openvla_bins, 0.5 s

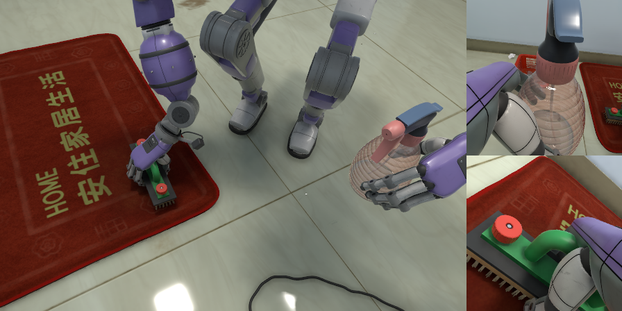R -219 59 888, -11 61 79, -85 36 -39, 46, tips 16 11 124, 20 72 125, 4 71 124, -12 70 122. L 245 23 533, -52 14 84, 65 -57 50, 81, tips 15 -1 124, 21 -96 125, 4 -97 125, -12 -91 122. Base. Camera 775, 9 -62 -78

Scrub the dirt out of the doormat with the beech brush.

114 134 122 128 128 128 81 128 128 128 128 128 128 128 128 128 128 128 128 128 128 128 128 128 128 175 128 128 128 128 128 128 128 128 128 128 128 128 128 128 128
